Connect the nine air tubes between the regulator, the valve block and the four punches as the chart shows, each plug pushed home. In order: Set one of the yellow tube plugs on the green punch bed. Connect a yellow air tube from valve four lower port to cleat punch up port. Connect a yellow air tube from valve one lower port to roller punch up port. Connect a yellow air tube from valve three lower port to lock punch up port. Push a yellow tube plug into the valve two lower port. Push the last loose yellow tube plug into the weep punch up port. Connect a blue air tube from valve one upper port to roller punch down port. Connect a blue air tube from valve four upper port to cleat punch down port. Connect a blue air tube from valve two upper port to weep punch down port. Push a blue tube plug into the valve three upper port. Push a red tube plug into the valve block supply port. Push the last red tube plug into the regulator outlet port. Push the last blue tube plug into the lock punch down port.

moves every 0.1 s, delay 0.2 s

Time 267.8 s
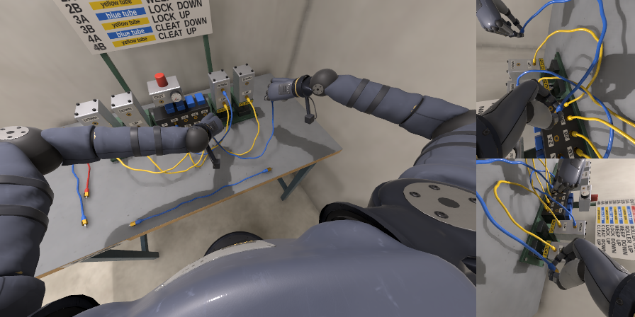C559 R534608386498571570400500497002t516535623i516559624m506545562r489542556l478542551e618564302 L469625357454571553425500434001t515465624i516442626m507456565r490458558l478459553e403562287

R486493498499491500500 L500500506498507499500t501490497i502509497r500499499l500499499
R486493498499491500500 L500500506498507499500
R486494498499491500500 L499500507499507499500t501492498i501508497
R486494498500491500500 L500501508499508499500
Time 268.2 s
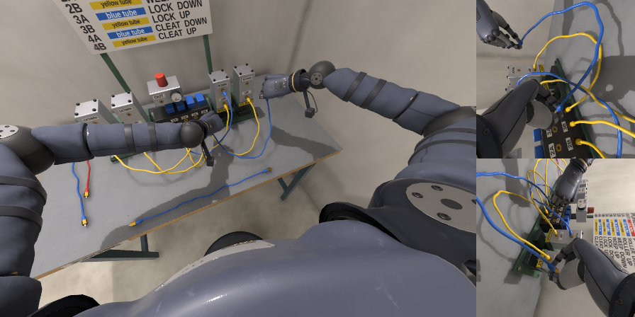C559 R528605385488572568401500483002t516535623i516559624m506545562r489542556l478542551e615565305 L470625360461573556418500443002t515465624i516442626m507455563r490457557l479459552e401560286

R487494498500491500500 L500501509499508499500
R487494499499491500500 L500501508499507499500
R488495502499492500500e490500511 L499501509499506499500
R488497506499493500500 L498501511499505499500
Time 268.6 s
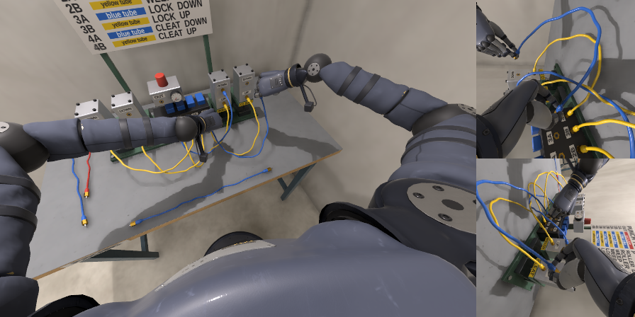C559 R521602384479573566405500469002t516535623i516559624m506545562r489542556l478542551e611566309 L470625364468575559412500453002t515465624i516442625m507455563r490457556l478458551e400558286

R488500510500495500500 L496501512499503500500
R489503514500498500500 L495501513
R492504515 L495504511
R495502513 L496504509
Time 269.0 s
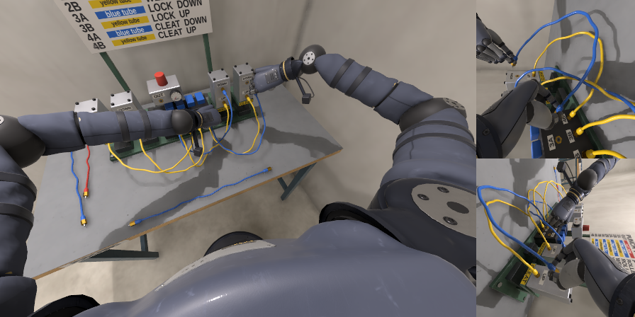C559 R516600387472573562409500459002t516535623i516559624m506545562r489542556l478542551e606566314 L470625368473576560409500459002t515465624i516442625m507455563r490457556l478458551e402554287

R497501508 L498502506
R499500503 L499500502
hold
hold
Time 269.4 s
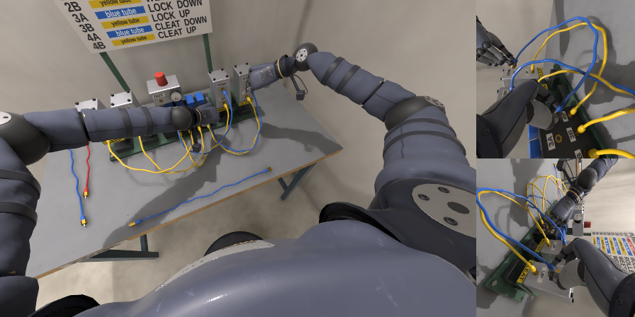C559 R513601392472573562409500459002t516535623i516559624m506545562r489542556l478542551e601568317 L468627372473576560409500459002t515465624i516442625m507455563r490457556l478458551e403554288

hold
R500499500499500499500t500507498i500494498r500501500
R499499501498501499500t501508498i501493498 L499499501499500499500
R499499502496501498500
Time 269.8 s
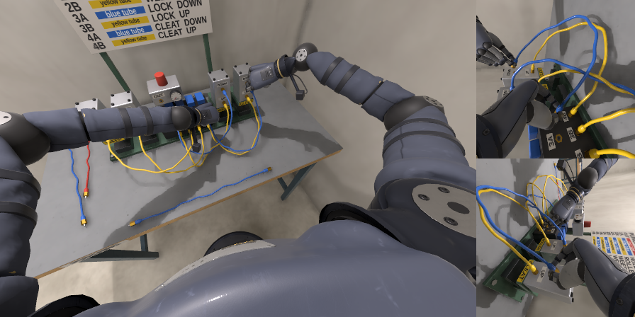C559 R513601392472573562409500459002t516535623i516559624m506545562r489542556l478542551e601568317 L468626373473576560409500459002t515465624i516442625m507455563r490457556l478458551e403554288

R499499503495501498500t501508498i501492498 L498498502499500499500
R498499504494502498500 L498498502498500499500
R498499504493502497500i501491498 L498498503498500499500
R498499504493502497500t501509497 L499498502498500499500
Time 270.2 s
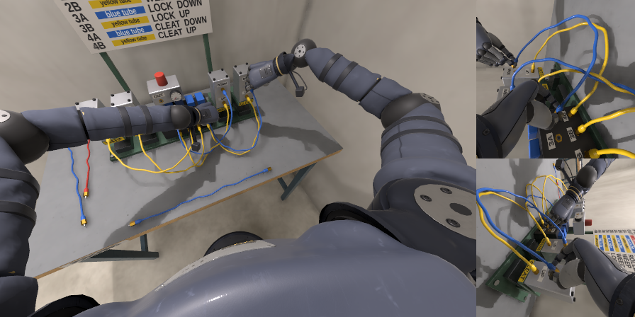C559 R513601393475577559408500461001t515535623i516559624m506545562r490543556l478542551e599567319 L467626373474577559409501459002t515465624i516442625m507455563r490457556l478458551e403553288

R499500504493502497500e493498504 L498498502497500499500e507487504
R499500504494502498500t501510497i502490496e491495507 L499497503e507487504
R499499503495502498500 L500498503498499500500
R499499502496502498500 L499499501
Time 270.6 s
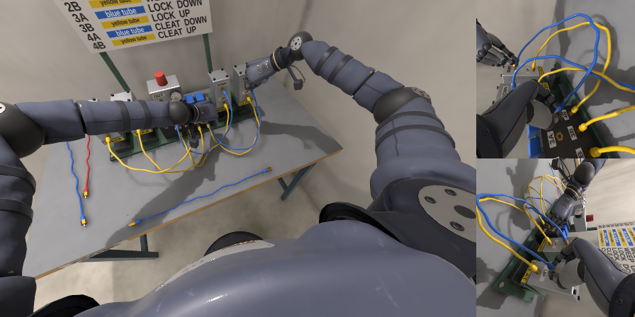C559 R512601395480584551407500464001t515536623i516559625m506545562r490543556l478542551e595565323 L467625374475579556409501459002t515465624i516442625m507455563r490457556l478458551e405549289

R499500501497501498500 L498500501499500499500
hold
hold
hold
